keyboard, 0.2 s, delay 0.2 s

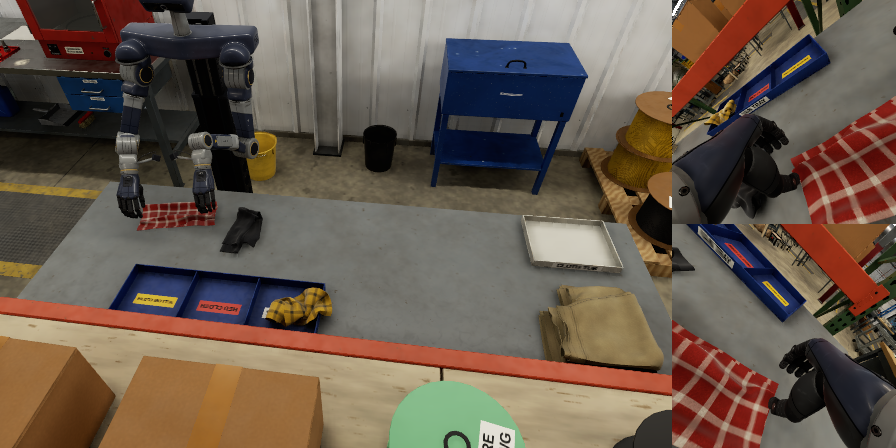R -752 1107 1220, 1 100 -7, 8 -7 -99, 47, tips 15 16 124, 21 78 126, 4 78 125, -13 78 122, -27 81 110. L -516 1105 1240, 1 100 -7, -8 7 99, 46, tips 15 -16 125, 21 -77 125, 4 -78 125, -12 -78 122, -28 -80 109. Base. Camera 1183, -1 70 71, 100 2 0

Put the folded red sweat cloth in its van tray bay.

R> a1 r1 z3 L> r1 z4
